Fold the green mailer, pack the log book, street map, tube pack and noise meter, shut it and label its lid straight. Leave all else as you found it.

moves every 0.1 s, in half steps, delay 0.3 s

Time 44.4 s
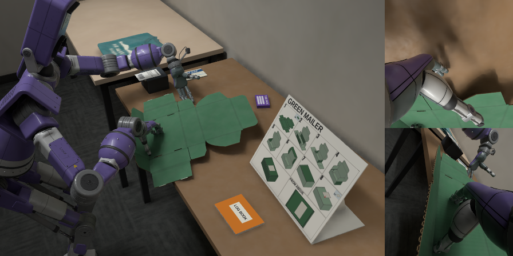C535 R440758593525596511517484597096t515489623i521606624m504606625r487607622e398728497 L482744667549524416512403479096t545522617i521394624m504394625r488393622e387716690

Lt516497492
Rt500503501 Lt515497491
Rt500503501 Lt515496490
Lt514497490
Lt512497491
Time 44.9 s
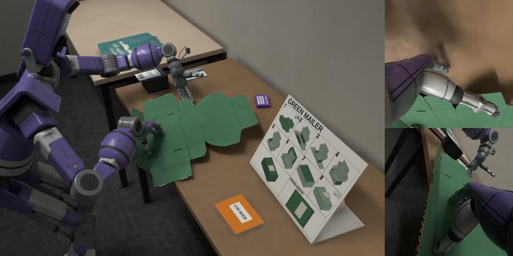C535 R440758593525596511517484597096t515489622i521606624m504606625r487607622e398728497 L482744667549524416512403479096t573520606i521394624m504394625r488393622e387716690

R500504500 Lt511497490
Lt512496488
Lt512494486
Lt511494486
Lt509495487
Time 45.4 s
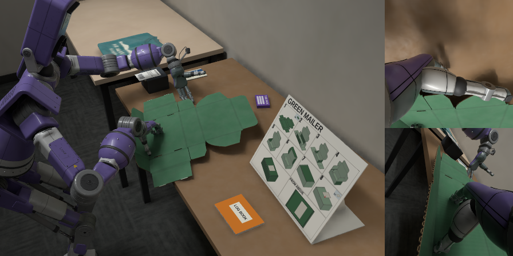C535 R440758594525596511517484597096t515489622i521606624m504606625r487607622e398728497 L482744667549524416512403479096t594514590i521394624m504394625r488393622e387716690

Lt507495489
Lt507495489
Lt506494488
Rt501503500 Lt506494488
Lt505495487
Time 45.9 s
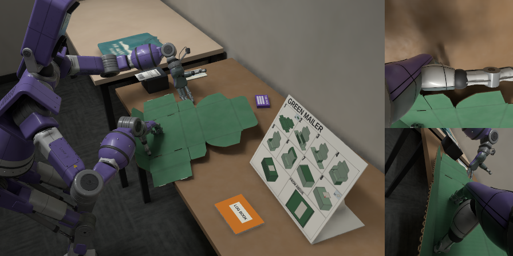C535 R440758593525596511517484597096t515489623i521606624m504606625r487607622e398728497 L482744667549524416512403479095t611505570i521394624m504394625r488393622e387716690

Lt504495488
Lt504493487
Lt503494488
Lt502495491
hold
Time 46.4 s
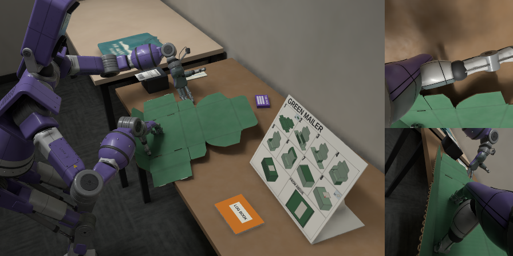C535 R440758593525596511517484597096t515490622i521606624m504606625r487607622e398728497 L482744667549524416512403479086t620496550i521394624m504394625r488393622e387716690

hold
hold
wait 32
L509502482
L517502465
L522500454
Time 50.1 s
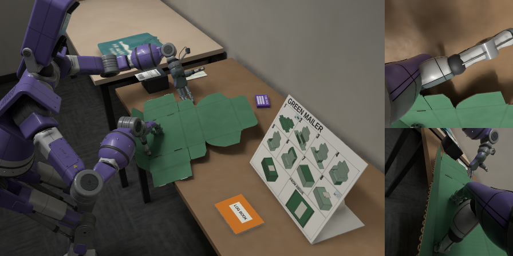C535 R440758593525596511517484597096t515490622i521606624m504606625r487607622e398728497 L482744667549524416512403479079t623489537i521394624m504394625r488393622e387716690

L520500453
L520500453
L521502456
L521500458
L521500456
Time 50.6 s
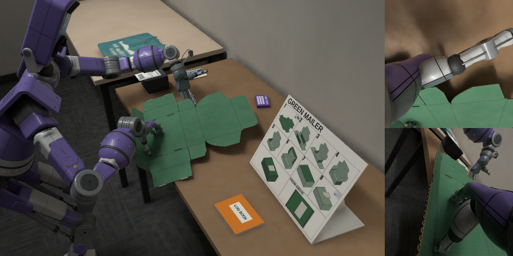C535 R440758593525596511517484597096t515490622i521606624m504606625r487607622e398728497 L486744659549524416513403479079t623489537i521394624m504394625r488393622e390717687

L521500456
L523500456
L521502456
L518502459
L511502474500500500500
